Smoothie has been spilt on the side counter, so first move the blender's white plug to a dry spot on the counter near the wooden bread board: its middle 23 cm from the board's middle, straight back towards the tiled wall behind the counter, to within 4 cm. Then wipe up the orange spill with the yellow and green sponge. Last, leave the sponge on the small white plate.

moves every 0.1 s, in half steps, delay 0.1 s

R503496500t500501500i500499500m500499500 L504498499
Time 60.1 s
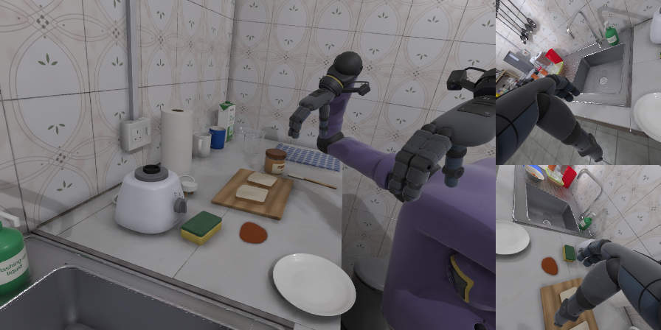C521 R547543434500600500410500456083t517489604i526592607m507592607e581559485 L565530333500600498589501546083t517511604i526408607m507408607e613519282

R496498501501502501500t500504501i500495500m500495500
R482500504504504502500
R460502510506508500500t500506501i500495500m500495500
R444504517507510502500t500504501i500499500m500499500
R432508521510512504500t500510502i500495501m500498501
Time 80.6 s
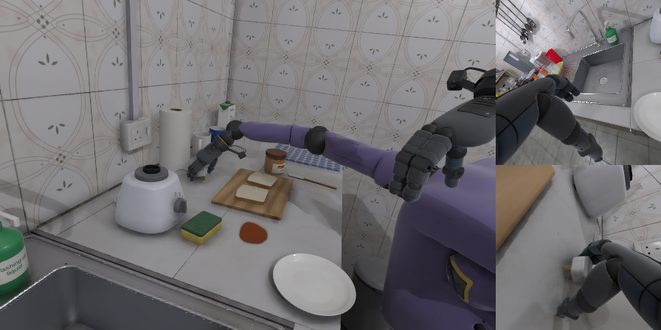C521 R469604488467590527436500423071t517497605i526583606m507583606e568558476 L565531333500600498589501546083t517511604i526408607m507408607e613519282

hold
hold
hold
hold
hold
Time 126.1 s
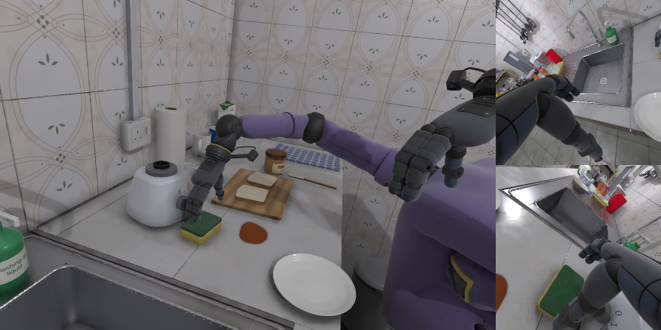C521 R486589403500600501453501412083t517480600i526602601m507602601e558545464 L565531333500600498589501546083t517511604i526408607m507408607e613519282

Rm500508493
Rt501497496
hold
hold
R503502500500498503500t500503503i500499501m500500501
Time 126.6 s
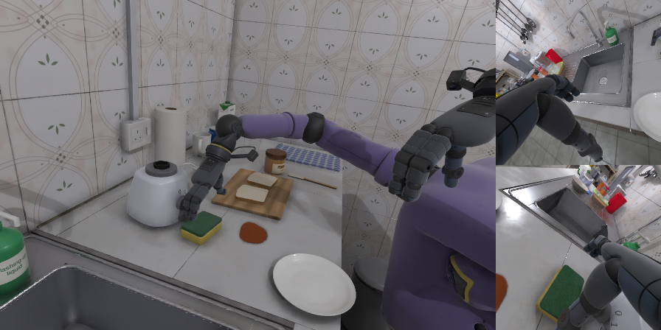C521 R486589403500600501453501412083t517469590i526613592m507613592e558545464 L565531333500600498589501546083t517511604i526408607m507408607e613519282

R503508500503498506500i500497502m500499501
R501516501504500507500t500501502i500496504m500496504
R500522500504500510500t500501501i500498501m500499501
R500530500505500511500t500507504i500494503m500498501
R500532500507500513500t500501500i500499500
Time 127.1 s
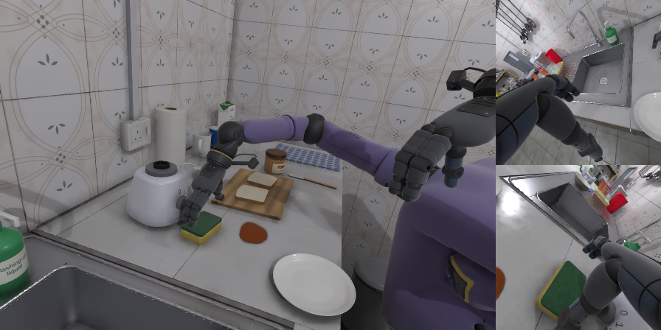C521 R486595404493600504453500412083t517473594i526609595m507609595e559547466 L565531333500600498589501546083t517511604i526408607m507408607e613519282

R499532501504500510500t500504502i500495503m500498502
R499532501503500506500t500498498i500500501m500500501
R499530501t500501500i500498501
R499526501t500506504i500494502m500498501
R499518501t500499499i500499500m500500501
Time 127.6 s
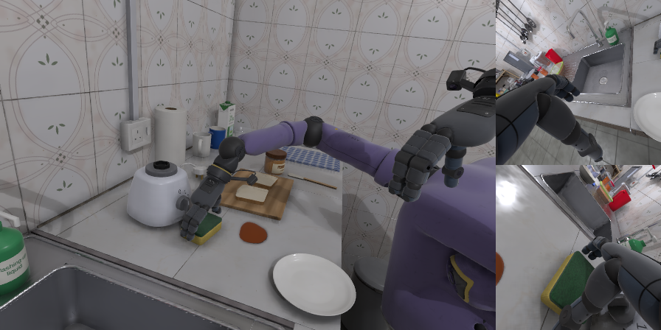C521 R484603404488599507453501412083t517475594i526607596m507607596e559548466 L565531333500600498589501546083t517511604i526408607m507408607e613519282

R501512501t500502502i500496502m500499501
R503504500t500496498i500503499m500503499
Rt500497498
Rt500496498
hold
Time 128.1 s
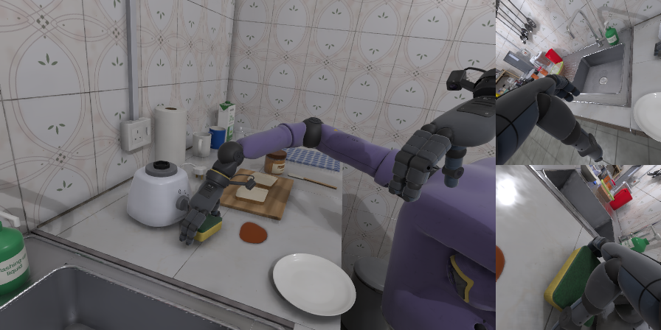C521 R484606405488599507453501412083t517473594i526608596m507608596e559549466 L565531333500600498589501546083t517511604i526408607m507408607e613519282

hold
Rt500501501i500497503m500497503
Rt500509506i500488508m500488508
Rt500512508i500488508m500488508
Rt500511507i500487507m500487507
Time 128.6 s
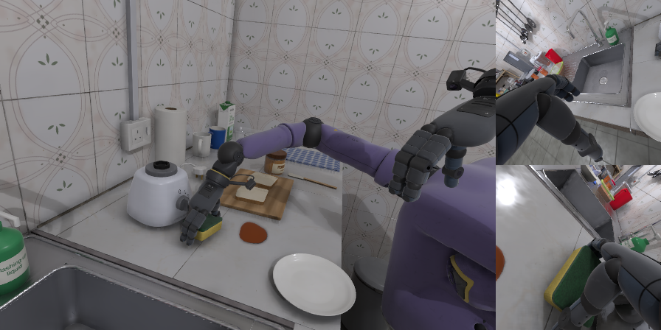C521 R484606405488599507453501412083t517476596i526601601m507601601e558549466 L565531333500600498589501546083t517511604i526408607m507408607e613519282

Rt500507504i500489504m500489504
Rt500506503i500495502m500495502
Rt500506503i500496501m500496501
Rt500508504i500496501m500496501
hold
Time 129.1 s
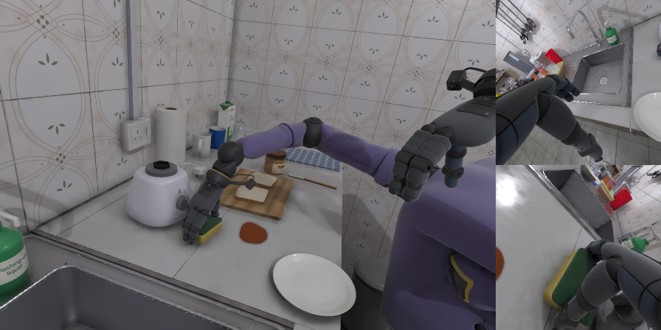C521 R484606404488599507453500412083t517485602i526591606m507591606e558549466 L565531333500600498589501546083t517511604i526408607m507408607e613519282

Rt500504502i500497501m500498501
Rt500510503i500492501m500495501
Rt500518504i500486501m500492501
Rt501523505i500483501m500490501
Ri500485500m500491500
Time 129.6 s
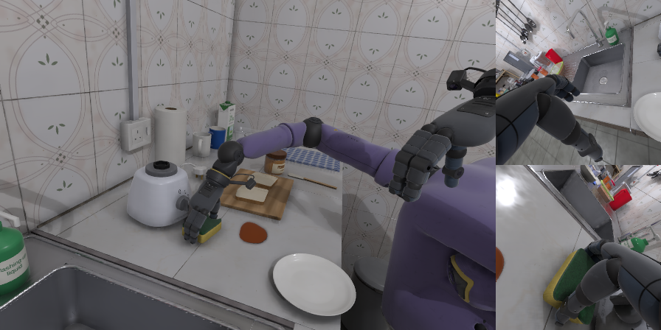C521 R484605404488599507453500412079t516492605i526586607m507586607e559549466 L565530333500600498589501546083t517511604i526408607m507408607e613519282

Rt500512503i500490500m500495500
Rt500506501i500494500m500498500
Rt500503500i500496500
Rt500502500i500498500
Rt500502500
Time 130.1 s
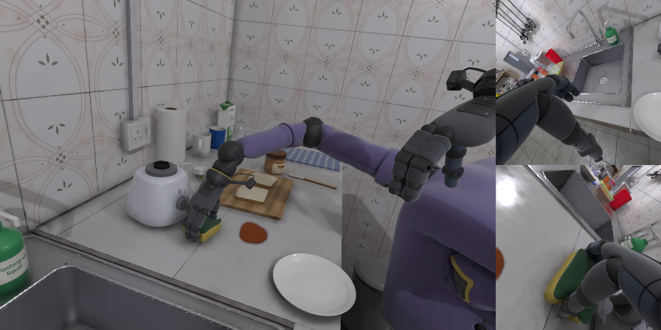C521 R484605405488599507453500412071t517496606i526582607m507582607e559549466 L565531333500600498589501546083t517511604i526408607m507408607e613519282

hold
Rt500503501i500498500m500499500
R503496500
hold
hold
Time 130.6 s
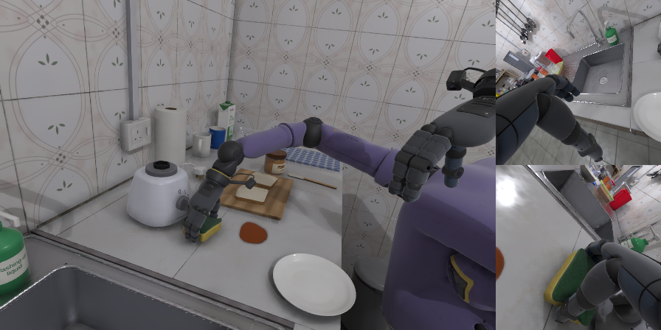C521 R484605405488599507453500412076t516492605i526584606m507584606e559549466 L565531333500600498589501546083t517511604i526408607m507408607e613519282

hold
hold
Rt500503501i500500499m500501500
Rt500497498i500507498m500508498
Rt500490496i500513497m500513497
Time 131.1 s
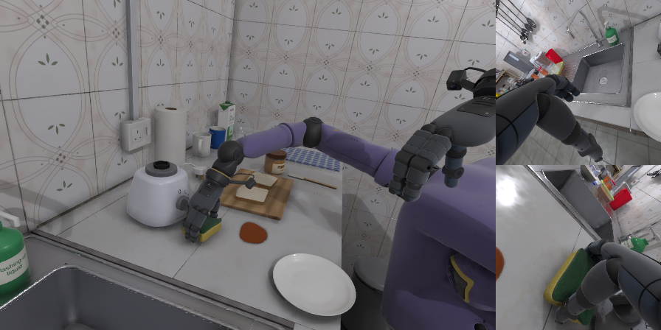C521 R484605405488599507453501412081t517490605i526587606m507587606e559549466 L565530333500600498589501546083t517511604i526408607m507408607e613519282

Rt500491496i500513497m500513497
Rt500493496i500510497m500510497
Rt500496497i500504498m500504498
hold
Rt501499498i500499500m500499500
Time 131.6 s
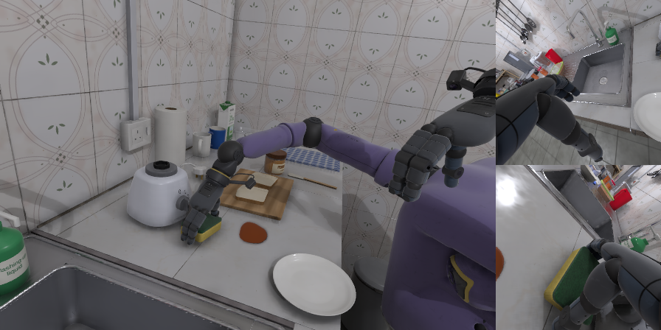C521 R484605405488599507453501412083t517480599i526600602m507600602e559549466 L565531333500600498589501546083t517511604i526408607m507408607e613519282

R501496499499500499500
R501494499496500496500t501500499
R501490499496500493500
R501488499496500493500t499501501
R500488497t498501502
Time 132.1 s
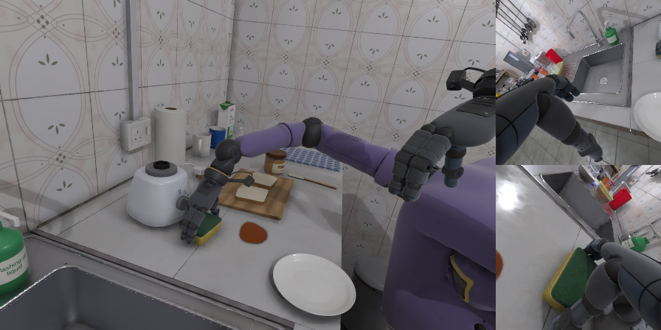C521 R484604404492600504453500412083t518480598i526600602m507600602e558549465 L565531333500600498589501546083t517511604i526408607m507408607e613519282

R501494499499500499500t499501502
R503496500
Ri500498501m500498501
Rt500511505i500488504m500488504
Rt500512505
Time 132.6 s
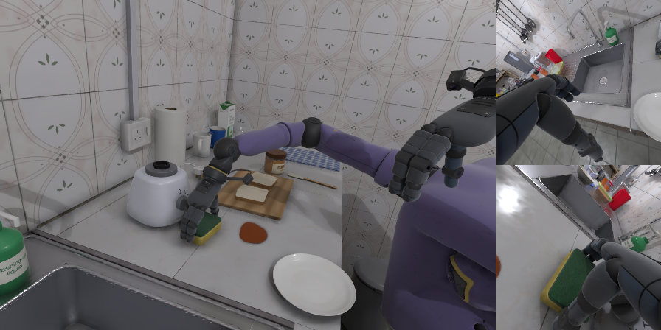C521 R483604404493600503453500412083t517483601i526596603m507596603e558549464 L565531333500600498589501546083t517511604i526408607m507408607e613519282

Ri500490503m500490503
Rt500505501i500498501m500500501
Rt500515504i500492503m500496502
Rt501522505i500486503m500493503
Rt501522504i500485502m500492502
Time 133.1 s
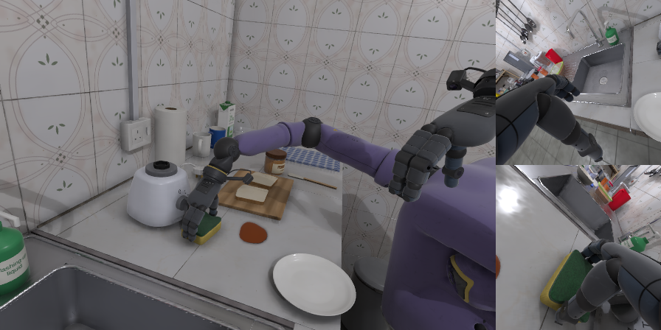C521 R483604404493600503453500412081t516493605i526590607m507590607e558549464 L565531333500600498589501546083t517511604i526408607m507408607e613519282

hold
Rt500517502i500487500m500494500
Rt500514501
R504500499t500510501i500490500m500496500
Rt501509500i500492500m500498500
